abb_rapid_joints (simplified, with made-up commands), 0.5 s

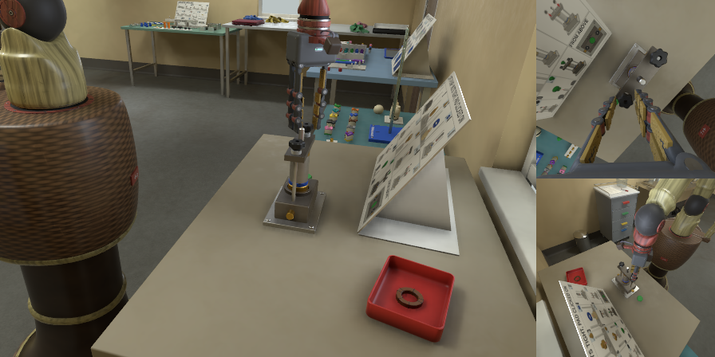R joints 9 15 31 87 0 46 -121, 607 -88 992, 0 0 -100, -93 -38 0, 38. Torso joints 256. Base. Camera 495 -913 1263, 4 89 -44, 100 -3 3
MoveAbsJ [8.9,15.3,31.2,87.0,0.3,46.4,-121.2], v10, fine, tool0;
g_MoveTo 37.9;
Set_torso [255.9];
Set_base [0.0,0.0,0.0];

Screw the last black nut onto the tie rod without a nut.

MoveAbsJ [8.8,15.3,31.1,87.0,0.0,46.5,-132.4], v10, fine, tool0;
g_MoveTo 18.9;
Set_base [0.1,-0.1,0.0];
